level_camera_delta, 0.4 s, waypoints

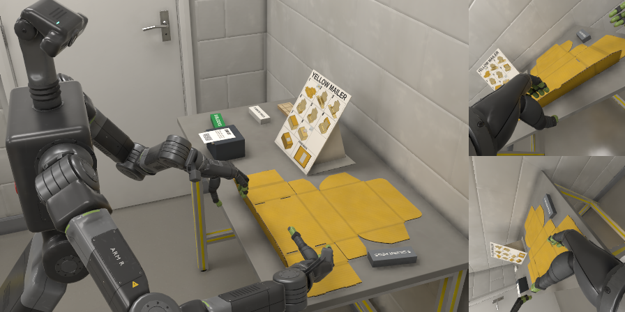R 158 854 1019, -11 -6 99, 76 64 12, 96, tips 15 -12 123, 21 106 124, 4 106 125, -13 107 121, -28 104 102. L -35 881 1246, 19 98 5, -93 20 -32, 57, tips 15 -11 124, 21 -83 125, 4 -83 125, -12 -83 122, -28 -86 109. Base. Camera 1802, -1 51 86, 100 3 0

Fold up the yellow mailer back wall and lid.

R506502502500500500500i500500500m500500501r500501501l500501499 L506502500500500500501t500500500i501500500m500500500r500499500l501501500 B553500500
